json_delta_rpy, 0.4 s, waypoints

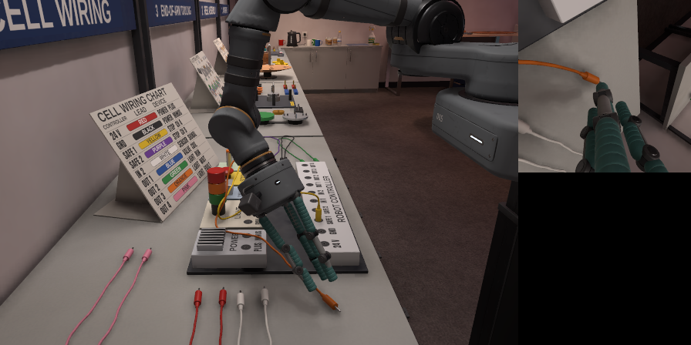R 382 117 62, -47 41 -78, -86 -40 31, 29. Base. Camera 474 678 475, 1 -93 -37, -100 0 -2

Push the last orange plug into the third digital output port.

{"arm": {"position": {"x": 2.7, "y": -42.3, "z": -1.9}, "rotation": {"roll": -2.9, "pitch": -2.2, "yaw": -19.1}}, "base": {"forward": 0.0, "left": 0.1, "turn_left": 0.0}}
